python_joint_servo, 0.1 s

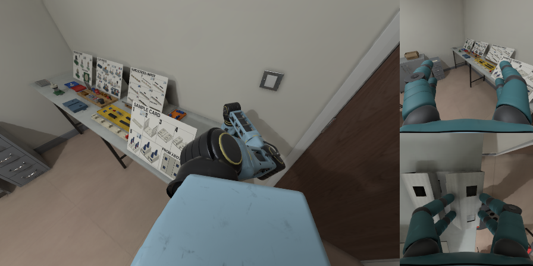R joints -48 23 77 90 -129 96 -41, 1 -651 47, -2 1 -100, -92 40 3, 42, tips 19 -28 130, 19 30 132, -19 30 132, -19 -28 131. L joints 35 82 -9 134 -73 27 -96, 454 140 517, 62 -78 -7, -78 -62 -6, 112, tips 19 66 131, 19 -66 131, -19 -66 131, -19 66 131. Torso joints 757. Base. Head -80 44. Camera 65 -82 641, 13 -71 -70, -98 -18 0
right.servo_j([-0.838, 0.399, 1.345, 1.568, -2.256, 1.673, -0.718])
right.gripper.move(0.042)
right.move_thumb(0.019, -0.028, 0.130)
right.move_index(0.019, 0.030, 0.132)
right.move_middle(-0.019, 0.030, 0.132)
right.move_ring(-0.019, -0.028, 0.131)
left.servo_j([0.613, 1.436, -0.158, 2.343, -1.279, 0.477, -1.672])
left.gripper.move(0.112)
left.move_thumb(0.019, 0.066, 0.131)
left.move_index(0.019, -0.066, 0.131)
left.move_middle(-0.019, -0.066, 0.131)
left.move_ring(-0.019, 0.066, 0.131)
torso.move(0.757)
base.move(0.000, 0.000, 0.000)
head.move(-1.394, 0.769)

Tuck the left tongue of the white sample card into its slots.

right.servo_j([-0.817, 0.259, 1.475, 1.635, -2.133, 1.568, -0.847])
right.gripper.move(0.043)
right.move_thumb(0.019, -0.029, 0.131)
right.move_index(0.019, 0.030, 0.131)
right.move_ring(-0.019, -0.029, 0.131)
